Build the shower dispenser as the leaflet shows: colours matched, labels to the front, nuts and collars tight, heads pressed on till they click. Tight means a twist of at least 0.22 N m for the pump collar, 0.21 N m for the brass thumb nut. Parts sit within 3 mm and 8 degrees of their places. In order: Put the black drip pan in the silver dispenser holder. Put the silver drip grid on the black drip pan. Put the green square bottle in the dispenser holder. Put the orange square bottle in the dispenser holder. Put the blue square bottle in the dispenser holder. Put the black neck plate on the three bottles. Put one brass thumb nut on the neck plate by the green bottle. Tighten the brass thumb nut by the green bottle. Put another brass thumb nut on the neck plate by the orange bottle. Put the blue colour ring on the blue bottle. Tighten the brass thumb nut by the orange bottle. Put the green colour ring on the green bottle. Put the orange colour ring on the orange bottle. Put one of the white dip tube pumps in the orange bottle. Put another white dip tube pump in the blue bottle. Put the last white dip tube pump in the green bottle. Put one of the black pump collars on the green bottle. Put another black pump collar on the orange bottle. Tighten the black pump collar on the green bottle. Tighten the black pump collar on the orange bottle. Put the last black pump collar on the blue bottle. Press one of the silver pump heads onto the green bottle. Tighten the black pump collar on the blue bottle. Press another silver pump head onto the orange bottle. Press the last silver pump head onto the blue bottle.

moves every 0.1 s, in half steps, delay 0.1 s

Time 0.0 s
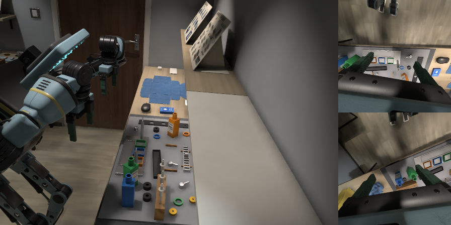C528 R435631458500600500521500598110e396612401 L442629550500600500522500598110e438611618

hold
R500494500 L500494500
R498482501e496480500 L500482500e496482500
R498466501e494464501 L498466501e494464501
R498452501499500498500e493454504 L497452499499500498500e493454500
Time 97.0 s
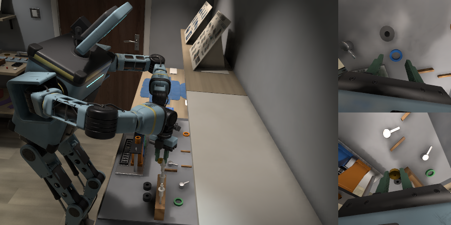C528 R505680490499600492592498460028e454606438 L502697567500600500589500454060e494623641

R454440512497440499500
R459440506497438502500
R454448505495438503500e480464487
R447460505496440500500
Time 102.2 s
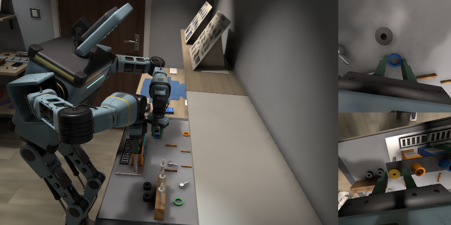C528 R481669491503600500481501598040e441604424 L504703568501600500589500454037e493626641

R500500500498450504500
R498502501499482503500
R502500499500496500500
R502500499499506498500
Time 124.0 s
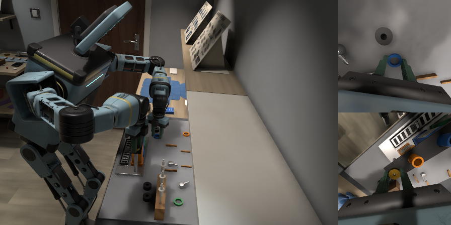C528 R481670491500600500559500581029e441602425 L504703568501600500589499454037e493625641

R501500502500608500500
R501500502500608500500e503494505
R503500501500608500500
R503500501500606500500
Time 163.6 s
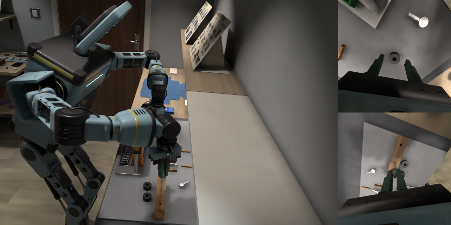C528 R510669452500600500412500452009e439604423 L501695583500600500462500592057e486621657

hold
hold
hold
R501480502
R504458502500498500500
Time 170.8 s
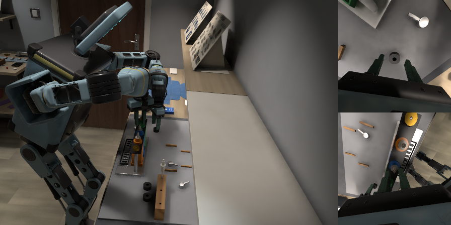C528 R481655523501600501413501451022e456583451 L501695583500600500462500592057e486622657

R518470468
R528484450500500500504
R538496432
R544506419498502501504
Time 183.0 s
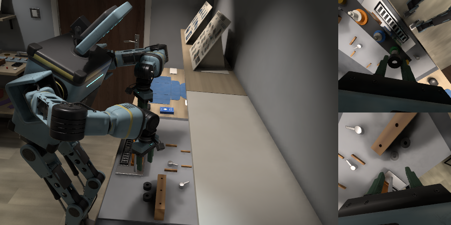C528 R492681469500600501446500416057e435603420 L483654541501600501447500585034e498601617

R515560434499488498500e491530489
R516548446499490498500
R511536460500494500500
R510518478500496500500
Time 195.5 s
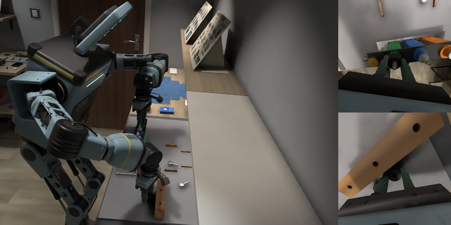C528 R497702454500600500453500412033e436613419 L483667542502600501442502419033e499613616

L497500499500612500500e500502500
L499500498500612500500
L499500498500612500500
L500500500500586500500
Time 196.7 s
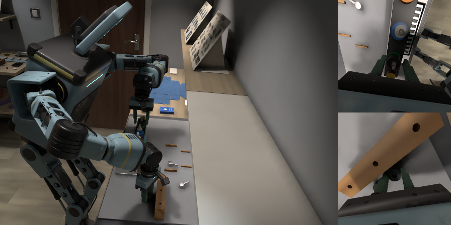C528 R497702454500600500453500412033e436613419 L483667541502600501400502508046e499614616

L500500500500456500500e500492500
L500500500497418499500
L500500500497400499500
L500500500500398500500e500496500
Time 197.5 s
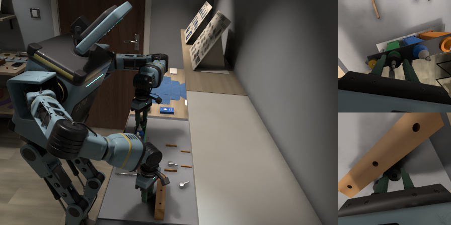C528 R497702454500600500453500412033e436613419 L483667541502600501466501406046e499612616

L500500500500398500500
L500500500500398500500
L500500500500398500500e499494498
L500500500500398500500
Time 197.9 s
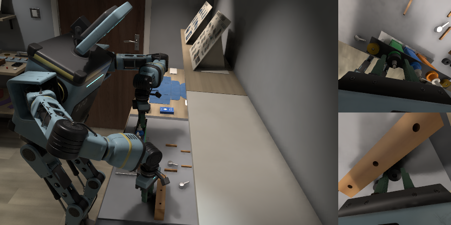C528 R497702454500600500453500412033e436613419 L483667542502600501542500409046e499612616

L500500500500396500500
L500502500500404500460e501496502
L500498500499440498460
L500498500500480500462
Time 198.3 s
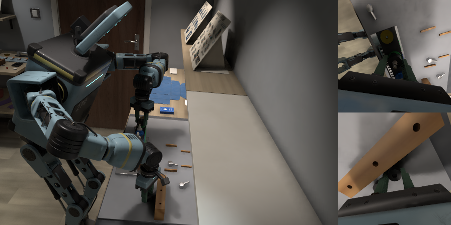C528 R497702454500600500453500412033e436613419 L483667542502600501589499454034e499611616

hold
hold
hold
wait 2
L500500500500546500500
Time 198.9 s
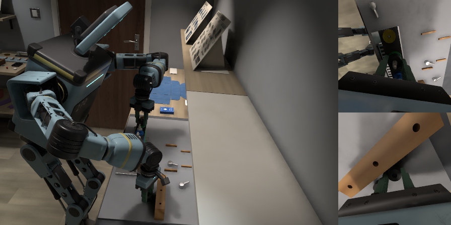C528 R497702454500600500453500412033e436613419 L483667542502600501589499454034e499611616

L500500500500594500500
L500500500500610500500e500500500
L500500500500610500500
L500500500500612500500
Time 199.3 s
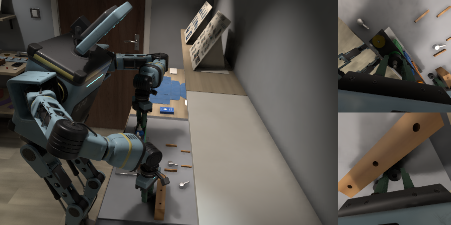C528 R497702454500600500453500412033e436613419 L483668542502600501542500409034e499612616

L500500500500612500500
L502500499500612500500e499498498
L501500497500606500500
L501500497500576500500
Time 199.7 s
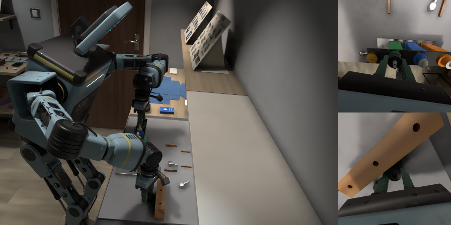C528 R497702454500600500453500412033e436613419 L483668542501600501460502409034e499613616

L501500497500544500500
L501500497499528498500
L501498497499526498500
L499498498500526500500
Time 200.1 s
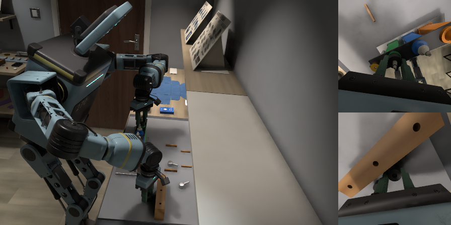C528 R497702454500600500453500412033e436613419 L483668542502600501431502428034e499613616

L499498498500526500500
L499498498500526500500
L499498498500526500500
L499500498500520500500
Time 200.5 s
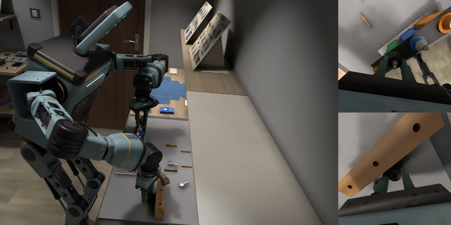C528 R497702454500600500453500412033e436613419 L483668542502600502418502442034e499613616

L499500498500512500500
L499500498500510500500
L500500500500498500500
hold
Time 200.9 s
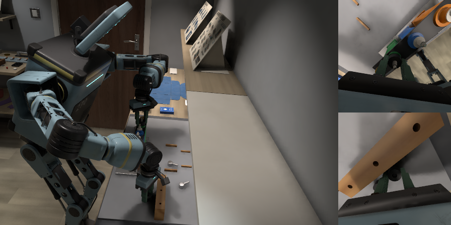C528 R497702454500600500453500412033e436613419 L483668542502600501414502449033e499614616

hold
hold
hold
L500500500500508500500
L500500500500516500500
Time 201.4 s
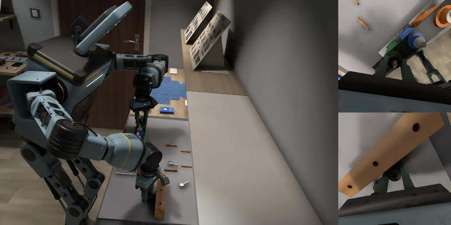C528 R497702454500600500453500412033e436613419 L483668542502600501415502448033e499614616

L499500498500512500500
hold
hold
L500500500500504500514
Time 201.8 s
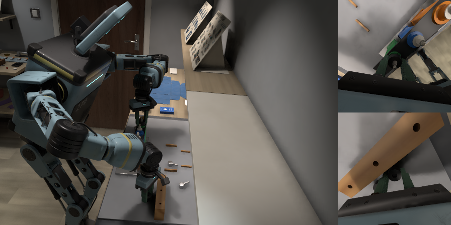C528 R497702454500600500453500412033e436613419 L483668542502600501412502452033e499614616

hold
hold
L500500500
R501488502500498500500 L500490500
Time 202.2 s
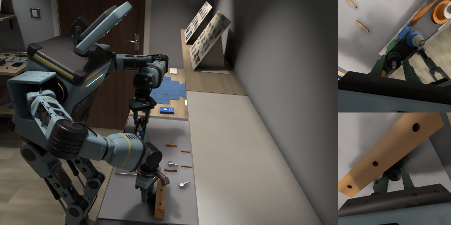C528 R497702454500600500453500412033e436613419 L483668542502600501412502453047e499614616

R500470504500496500500 L500472500500496500500
R497452511500490500500 L501452502500494500500
R488438519501478502500 L501438502502494499500
R484432531501464502500 L499440506502488499500
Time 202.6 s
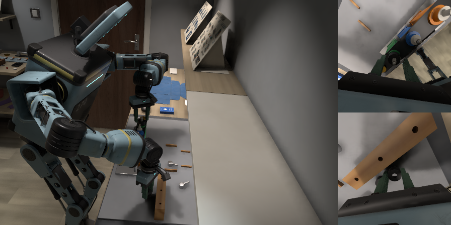C528 R496694455500600500458500409033e434609418 L483660542502600501413502451047e499609616

R483434541500452500500 L497458511501474502500e495468508
R483438548500446500500 L497478521503458501500
R484442550500442500500 L495492529503442501500
R484446550500438500500e505470508 L492502536502432499500
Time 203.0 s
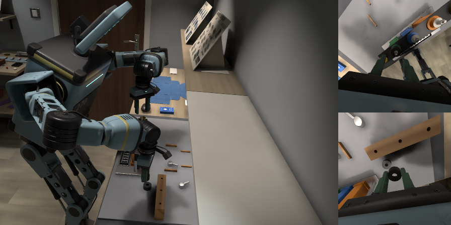C528 R492680465500600500495500400033e433603419 L482652545502600503428503431047e498604619

R486446549501438502500e510472513 L489508540503426498500
R486448549501438502500e513476513 L489514542503424498500
R485448552500438500500e510474515 L489518542503424498500
R484450554500438500500e512474516 L487520543503424498500
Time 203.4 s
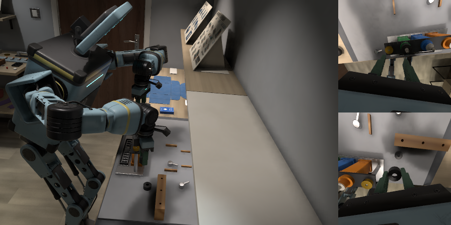C528 R489668476500600500542500409033e436597422 L480654554501600505476505403047e497603627

R484454554500438500500e518478522 L485520544503426498500
R485458556500436500500e517478520 L486522546503428498500
R484462557500436500500e522484524 L485526547503428498500
R482466558501436502500e524486527 L484532546505430497500
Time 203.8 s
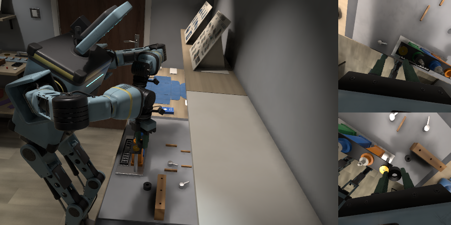C528 R486658488501600500580499439033e440592427 L477659564500600507532507406047e495604636

R482470558500434500500e522482528 L484538543504430495500
R483480556502436499500 L488546538504432495500
R484492550502444499500 L493552530504432495500e493520523
R489504540501454502500 L494558525504434495500e494522518
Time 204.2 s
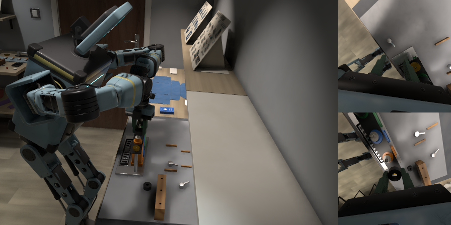C528 R482652501501600500599499484033e445590433 L474668573499600509576507435047e493608643

R494508528500468500500 L495560522504436495500e496530512
R494506518500482500500 L494562520504436495500e496536509
R497504507500492500500 L492564521504438495500
L493560519504442495500
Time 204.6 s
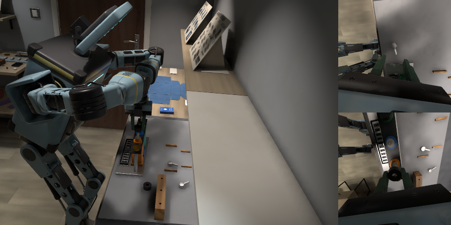C528 R480654506500600500600500505033e448590436 L473682578498599512598504479047e492616646

R500500500 L494552520504450495500
L496540519504460495500
L495528515502470496500
L496516509501482497500
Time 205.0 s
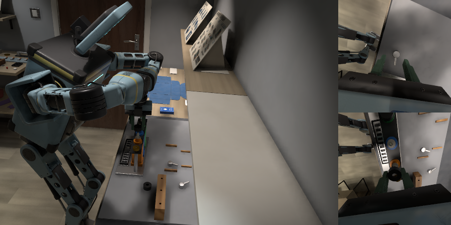C528 R480654506501600500600499506033e448590436 L472693583497599514599501514047e490622649

L498506504
hold
hold
R500504500
R501508502502498499500
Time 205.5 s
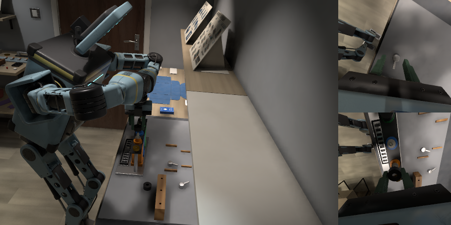C528 R480654506501600500600499506033e448590436 L472694583498599514598500519047e490623649

R503510501
R502510499
R500510500
R500510500
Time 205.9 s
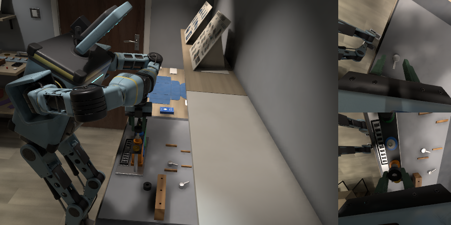C528 R481656506501600501600499506033e448592435 L472694583498599514598500519047e490623649

R500512500
R500512500
R500512500
R500512500
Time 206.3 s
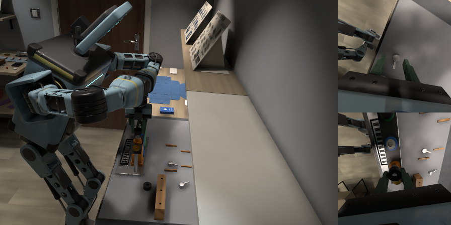C528 R481658506501600501600499507033e449593435 L472694583498599514598500519047e490623649

R498510501
R498510501
R500512500
R502512499
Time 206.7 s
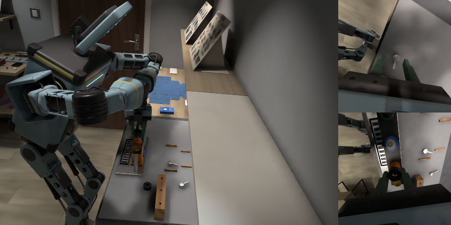C528 R481661506501600501600499506033e449594435 L472694583498599514598500519047e490623649

R500510500
R501510502
R501512502
R500512500
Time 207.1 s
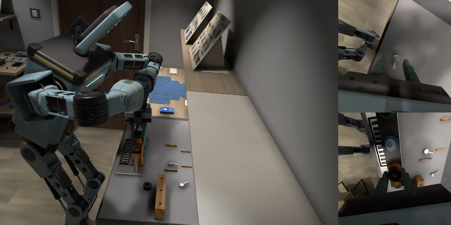C528 R481663506501600501600499507033e450596436 L472694583498599514598500519047e490623649

R500510500
R500512500
R500508500
R500504500
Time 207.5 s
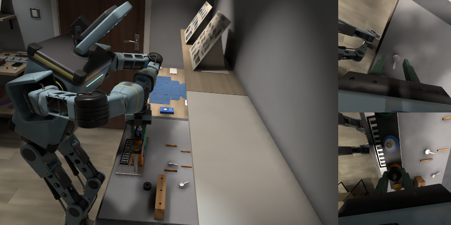C528 R481666506501600501600499507033e450597436 L472694583498599514598500519047e490623649

hold
hold
R498502501500544500500
R498500501501588502500e500484504
R500498500501604502500
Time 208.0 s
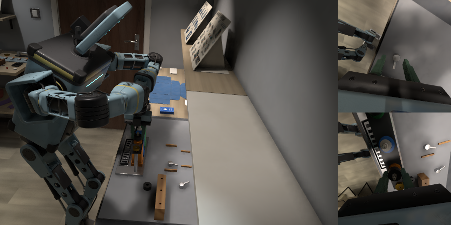C528 R481666506501600500597499474033e450595436 L472694583498599514598500519047e490623649

R500498500501606502500
R500500500501606502500
R500500500501608502500e498484504
R498500501501608502500
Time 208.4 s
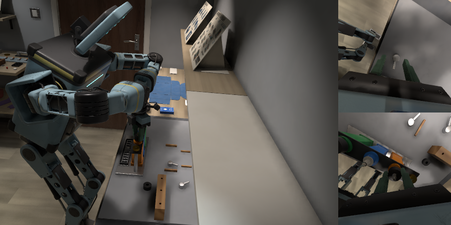C528 R481666506501600500548500412033e450593437 L472694583498599514598500519047e490623649

R498500501501606502500
R498498501501606502500e498486504
R500498500501608502500
R498500501501608502500e498482508 L500500500
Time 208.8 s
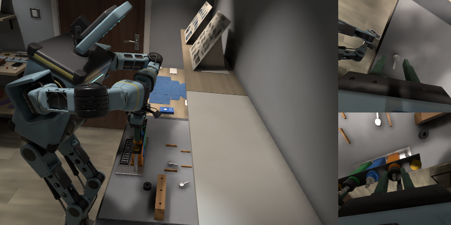C528 R481666506501600500468500405033e450590438 L472694583498599514598500519047e490623649

R498500501501606502500
R498500501503606501500
R500498500503608501500e495484503
R500498500501608502500
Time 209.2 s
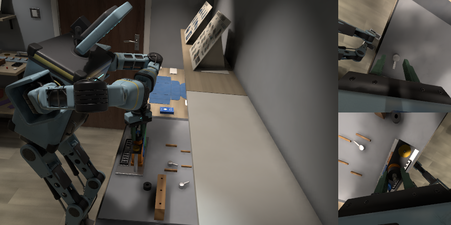C528 R481666506501600500409501458033e449586439 L472694583498599514598500519047e490623649

R500498500501600502500
R500498500500562500500e497484507
hold
hold
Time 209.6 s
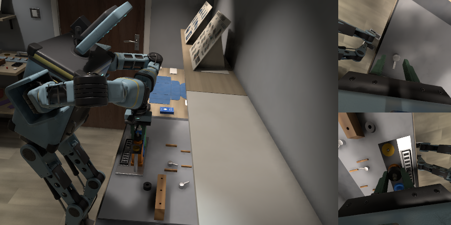C528 R481666506501600500400501505033e449583441 L472694583498599514598500519047e490623649

hold
R500498500502500499514
R500498500502500499513
hold
hold
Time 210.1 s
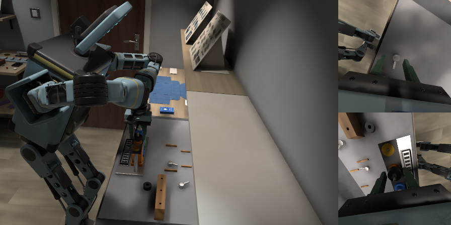C528 R481666506501600500400501505046e449583440 L472694583498599514598500519047e490623649

R500502500500474500500
R500502500500428500500
R500500500500398500500
R501500502499390498500e503516493
